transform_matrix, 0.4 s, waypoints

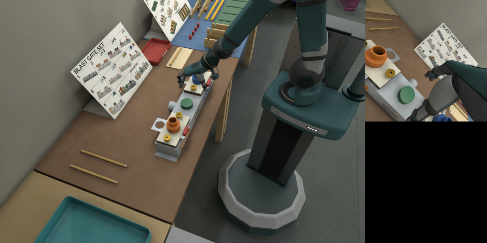R 196 -387 1020, -3 -2 -100, 34 -94 1, 96, tips 15 -10 124, 24 102 126, 7 103 126. Base. Camera 865 100 1801, -48 -40 -78, -60 80 -4
matrix: 0.939 0.342 -0.028 0.196 0.341 -0.940 -0.016 -0.387 -0.032 0.005 -0.999 1.020; gripper: 0.096; thumb: 0.015 -0.010 0.124; index: 0.024 0.102 0.126; middle: 0.007 0.103 0.126
base: 0.000 0.000 0.000

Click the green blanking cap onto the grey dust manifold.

matrix: 0.939 0.342 -0.030 0.194 0.342 -0.940 -0.007 -0.381 -0.030 -0.004 -1.000 1.034; thumb: 0.015 -0.013 0.123; index: 0.024 0.105 0.124; middle: 0.007 0.106 0.125
base: 0.000 0.000 0.001
